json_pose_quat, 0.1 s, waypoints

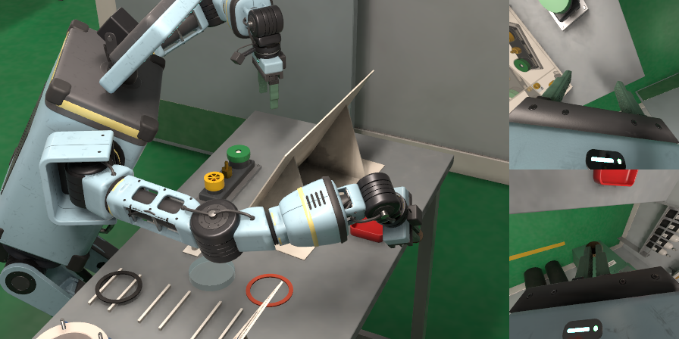R 742 -359 98, 46 40 -79, 12 86 50, 8. L 468 168 149, 0 0 -100, -26 97 0, 80. Base. Camera 406 -1702 1205, 1 82 -57, 100 -4 -4
{"right": {"position": [0.742, -0.359, 0.098], "rotation": [0.214, 0.118, 0.939, 0.241], "gripper": 0.008}, "left": {"position": [0.468, 0.168, 0.149], "rotation": [0.001, 0.131, -0.991, 0.001], "gripper": 0.080}, "base": [0.000, 0.000, 0.000]}

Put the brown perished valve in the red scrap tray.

{"right": {"position": [0.714, -0.331, 0.096], "rotation": [0.121, 0.220, 0.927, 0.279], "gripper": 0.000}, "left": {"rotation": [-0.001, 0.123, -0.992, 0.000]}}
